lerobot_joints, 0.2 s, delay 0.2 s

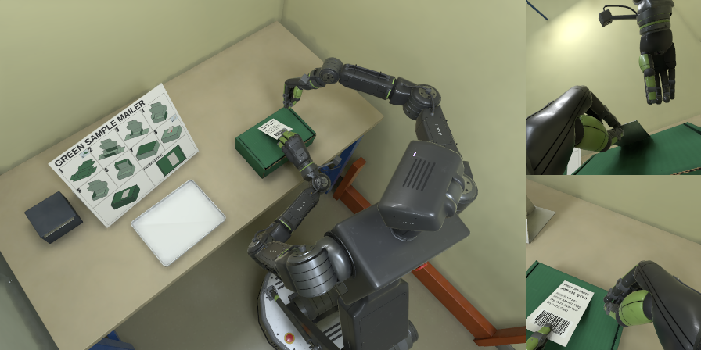R joints 84 30 -89 71 88 -53 37, 613 -89 157, -24 33 -92, 96 20 -18, 0, tips 15 41 124, 21 51 126, 4 50 125, -12 51 122, -28 90 109. L joints 26 6 -68 91 -74 -76 98, 525 -26 133, 90 3 -43, -41 -21 -89, 0, tips 15 -39 124, 17 -50 125, 6 -44 66, -10 -41 59, -22 -40 53. Torso joints 439. Base. Camera -40 476 1280, 35 -28 -89, -47 -88 8
{"right_j1.pos": 84.3, "right_j2.pos": 30.2, "right_j3.pos": -89.0, "right_j4.pos": 70.9, "right_j5.pos": 88.1, "right_j6.pos": -53.5, "right_j7.pos": 37.3, "right_grip.pos": 0, "right_thumb_x.pos": 15.1, "right_thumb_y.pos": 41.3, "right_thumb_z.pos": 123.6, "right_index_x.pos": 21.0, "right_index_y.pos": 51.2, "right_index_z.pos": 125.8, "right_middle_x.pos": 3.7, "right_middle_y.pos": 49.7, "right_middle_z.pos": 124.7, "right_ring_x.pos": -12.4, "right_ring_y.pos": 51.0, "right_ring_z.pos": 121.5, "right_little_x.pos": -28.1, "right_little_y.pos": 90.2, "right_little_z.pos": 108.9, "left_j1.pos": 26.0, "left_j2.pos": 5.7, "left_j3.pos": -68.4, "left_j4.pos": 90.6, "left_j5.pos": -74.1, "left_j6.pos": -76.3, "left_j7.pos": 97.7, "left_grip.pos": 0, "left_thumb_x.pos": 15.1, "left_thumb_y.pos": -39.2, "left_thumb_z.pos": 124.2, "left_index_x.pos": 16.7, "left_index_y.pos": -50.5, "left_index_z.pos": 125.4, "left_middle_x.pos": 6.3, "left_middle_y.pos": -44.5, "left_middle_z.pos": 66.4, "left_ring_x.pos": -9.6, "left_ring_y.pos": -41.4, "left_ring_z.pos": 59.3, "left_little_x.pos": -21.6, "left_little_y.pos": -40.4, "left_little_z.pos": 53.4, "t1.pos": 438.6, "forward.pos": 0.0, "left.pos": 0.0, "turn_left.pos": 0.0}

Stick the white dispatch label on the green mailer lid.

{"right_j1.pos": 84.2, "right_j2.pos": 30.2, "right_j3.pos": -89.0, "right_j4.pos": 70.8, "right_j5.pos": 88.1, "right_j6.pos": -53.4, "right_j7.pos": 37.3, "right_grip.pos": 0, "right_thumb_x.pos": 15.9, "right_thumb_y.pos": 45.6, "right_thumb_z.pos": 122.2, "right_index_x.pos": 20.9, "right_index_y.pos": 47.0, "right_index_z.pos": 123.8, "right_middle_x.pos": 3.7, "right_middle_y.pos": 49.4, "right_middle_z.pos": 124.5, "right_ring_x.pos": -12.5, "right_ring_y.pos": 51.7, "right_ring_z.pos": 121.5, "right_little_x.pos": -27.7, "right_little_y.pos": 90.3, "right_little_z.pos": 109.0, "left_j1.pos": 23.9, "left_j2.pos": 4.8, "left_j3.pos": -65.5, "left_j4.pos": 95.3, "left_j5.pos": -62.1, "left_j6.pos": -76.8, "left_j7.pos": 89.3, "left_grip.pos": 0, "left_thumb_x.pos": 15.9, "left_thumb_y.pos": -44.7, "left_thumb_z.pos": 122.4, "left_index_x.pos": 17.5, "left_index_y.pos": -46.2, "left_index_z.pos": 123.9, "left_middle_x.pos": 6.3, "left_middle_y.pos": -44.5, "left_middle_z.pos": 66.4, "left_ring_x.pos": -9.7, "left_ring_y.pos": -41.5, "left_ring_z.pos": 59.2, "left_little_x.pos": -21.4, "left_little_y.pos": -40.4, "left_little_z.pos": 53.3, "t1.pos": 438.4, "forward.pos": 0.0, "left.pos": 0.1, "turn_left.pos": 0.0}
